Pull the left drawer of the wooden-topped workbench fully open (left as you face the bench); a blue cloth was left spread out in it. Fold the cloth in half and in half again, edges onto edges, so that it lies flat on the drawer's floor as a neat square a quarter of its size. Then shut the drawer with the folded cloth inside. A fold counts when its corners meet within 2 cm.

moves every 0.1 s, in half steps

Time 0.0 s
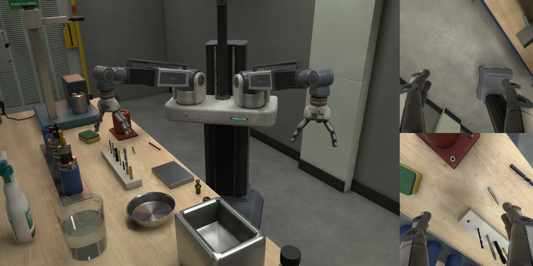C524 R404642585500600500597500475126t500425646i512574647m488574647e418588605 L606643543499600500403499526126t500575645i512426647m488426647e600587566

R501498503 L499498502t500499500i500501500m500501500
L496500500499498502500t500491500i500509500m500509500
L491504495499498506500t500488500i500512500m500512500
L479514488498494515500t500489500i500511500m500511500
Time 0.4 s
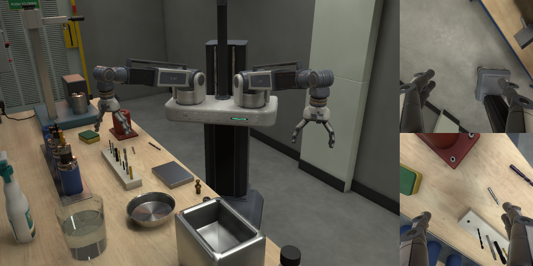C524 R404642586500600500597500475126t500425646i512574647m488574647e418588605 L604644542496600500403496524112t500565646i512436647m488436647e600588566

L466524478497490521500t500492500i500511500m500511500
L454532471496488528500t500493500i500511500m500511500
L446536466494486534500t500494500i500511500m500511500
L441538466495484536500t500494500i500511500m500511500
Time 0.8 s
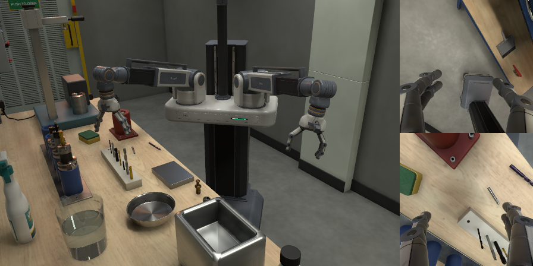C524 R404642585500600500597500475126t500425646i512574647m488574647e418588605 L593651536475597496404476515091t500557646i512449647m488449647e601595562

L441538466493484535500t500494500i500511500m500511500
L441538466493486535500t500493500i500511500m500511500
L442540464492484537500t500492500i500511500m500511500
L440540463494484538500t500491500i500512500m500512500
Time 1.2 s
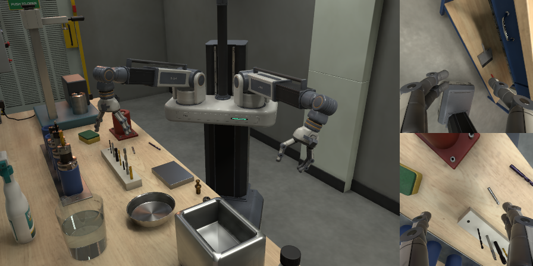C524 R404642585500600500597500475126t500425646i512574647m488574647e418588605 L582659529455589490411456507073t500550646i512460647m488460647e602606559

L439540465494484538500t500491500i500512500m500512500
L439538465493484535500t500491500i500511500m500511500
L439538465493484535500t500491500i500506500m500506500
L439538465493484535500t500489500i500504500m500504500
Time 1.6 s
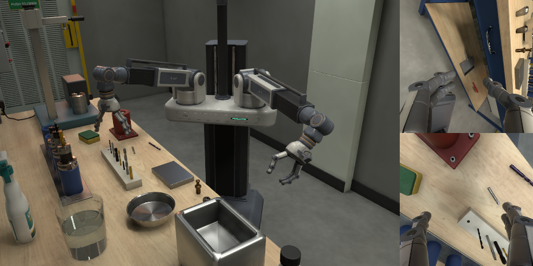C524 R404642585500600500597500475126t500425646i512574647m488574647e418588605 L568667521435574481425434499050t500539646i512472647m488472647e601620556

L439540465492484537500t500488500
L437538466492484537500t500495499i500505499m500505499
L437538466493484535500t500487496i500511497m500511497
L437538466493484535500t500497500i500499500m500499500
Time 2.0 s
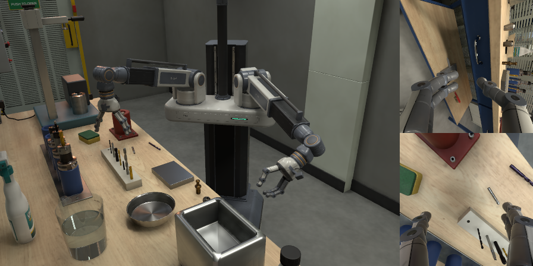C524 R404642585500600500597500475126t500425646i512574647m488574647e418588605 L553676512420551469448415494029t500525644i512480645m488480645e597637555

L437538466495484536500i500496501m500496501
L435536465495484536500
L435534465493484535500
L438530467493486533500t500501500i500499500m500499500
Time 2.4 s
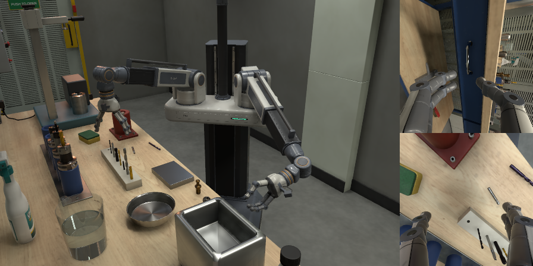C524 R404642585500600500597500475126t500425646i512574647m488574647e418588605 L539683504414528458473404493036t500527646i512474647m488474647e589656553

L444526470494486531500
L456520477496488523500
L470514485498492515500
L485506494499496509500
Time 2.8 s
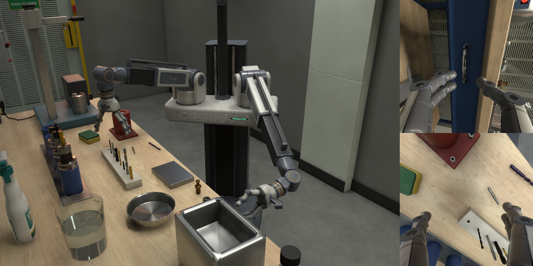C524 R404642585500600500597500475126t500425646i512574647m488574647e418588605 L531687499414514452488401493036t500527646i512474647m488474647e582668551

L494500499
hold
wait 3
L501496503
L501494503
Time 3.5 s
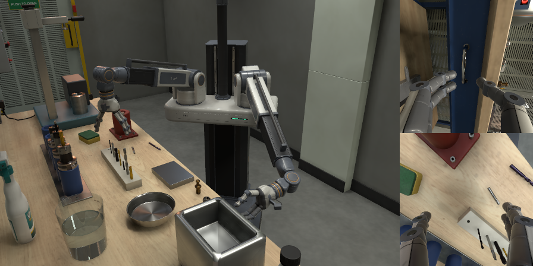C524 R404642585500600500597500475126t500425646i512574647m488574647e418588605 L530687499414513451489401493036t500527646i512474647m488474647e581669551

L501492503
hold
hold
L499498502
L492500498
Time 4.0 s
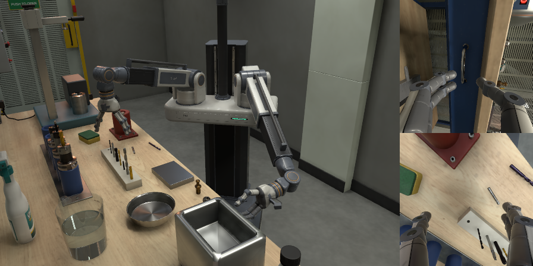C524 R404642585500600500597500475126t500425646i512574647m488574647e418588605 L530687499414513451489401493036t500527646i512474647m488474647e581668552

L482502492
L467506486497502501500
L456510480
L449512476
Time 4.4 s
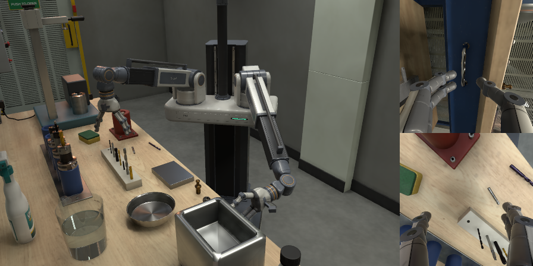C524 R404642585500600500597500475126t500425646i512574647m488574647e418588605 L524688496413512452489401494036t500527646i512474647m488474647e576671548

L449510476500500500500
L453508478
L461504480
L468502484
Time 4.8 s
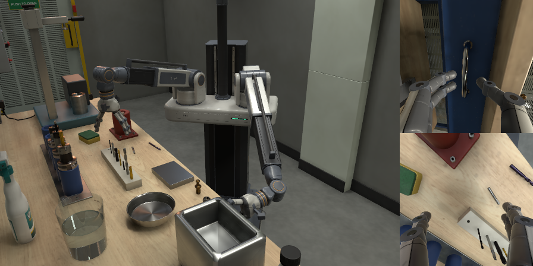C524 R404642585500600500597500475126t500425646i512574647m488574647e418588605 L514691491413512452489401494036t500527646i512474647m488474647e568673543

L473500487
L478500490
L485500494
hold
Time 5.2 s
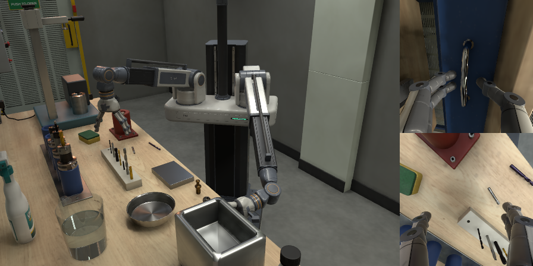C524 R404642585500600500597500475126t500425646i512574647m488574647e418588605 L509692488413512452489401494036t500527646i512474647m488474647e563674540

hold
hold
Lt500494500i500505500m500505500
hold
Lt500494500i500505500m500505500
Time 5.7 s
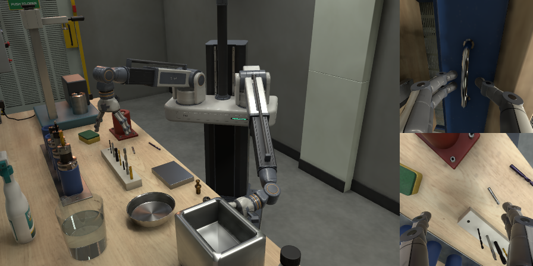C524 R404642585500600500597500475126t500425646i512574647m488574647e418588605 L509692488413512452489401494029t500523646i512477647m488477647e563674540

Lt500494500i500505500m500505500
Lt500494500i500505500m500505500
Lt500494500i500505500m500505500
Lt500494500i500506500m500506500
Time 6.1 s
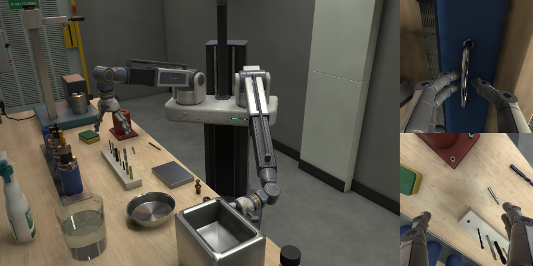C524 R404642585500600500597500475126t500425646i512574647m488574647e418588605 L509692488413512452489401494017t500516646i512482647m488482647e563674540

Lt500494500i500506500m500506500
Lt500494500i500506500m500506500
Lt500494500i500506500m500506500
Lt500494500i500506500m500506500
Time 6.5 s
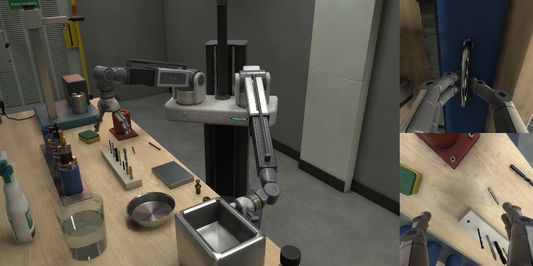C524 R404642585500600500597500475126t500425646i512574647m488574647e418588605 L509692488413512452489401494003t500509646i512489647m488489647e563674540

Li500506500m500506500
L502496504t500498499i500502499m500502499
L508496507t500491496i500508497m500507497
L518496513500502500500t500481489i500515492m500515492
